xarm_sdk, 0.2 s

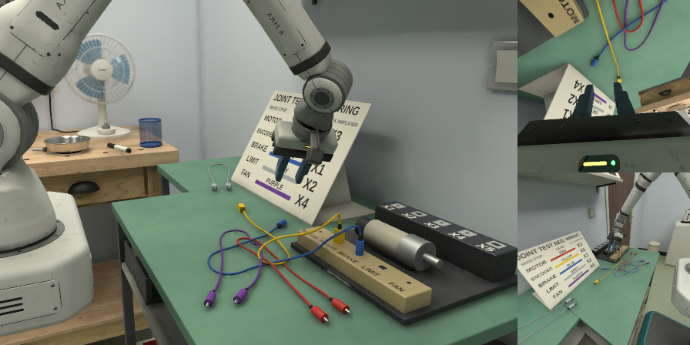R 562 41 137, 3 57 -82, -95 27 16, 31. Base. Camera 124 -710 372, 43 87 -26, 90 -44 1
arm.set_servo_cartesian([561.5, 41.4, 137.4, 169.0, 33.4, -112.2])
arm.set_gripper_position(239)
base.move(0.0, 0.0, 0.0)

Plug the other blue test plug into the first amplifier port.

arm.set_servo_cartesian([554.5, 49.2, 120.6, 166.0, 44.8, -123.7])
base.move(0.1, 0.0, 0.0)
